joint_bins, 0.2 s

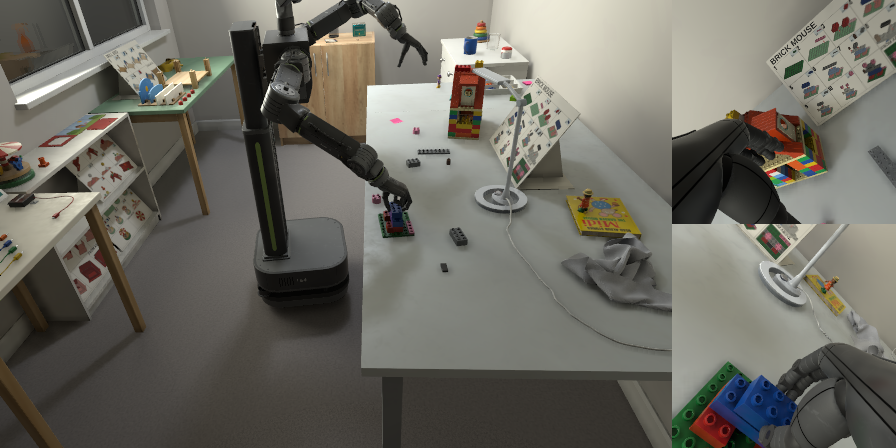R joints 91 103 -120 77 127 -31 -46, 340 -653 804, 1 0 -100, 100 -6 1, 25, tips 12 19 104, 19 57 105, 5 57 104, -9 36 48, -18 35 43. L joints 117 11 -98 95 79 -81 86, 515 -56 1071, 0 0 -100, -100 0 0, 81, tips 13 10 103, 18 -89 104, 3 -90 105, -11 -90 102, -24 -88 86. Torso joints 666. Base. Camera 104 -1810 1527, 4 84 -55, 99 -8 -6

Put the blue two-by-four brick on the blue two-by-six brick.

129 126 123 125 133 129 125 33 128 128 128 128 128 128 128 128 128 128 128 127 128 128 128 128 128 128 127 128 128 128 255 128 128 128 128 128 128 128 128 128 128 128 128 128 128 128 128 128 128 128
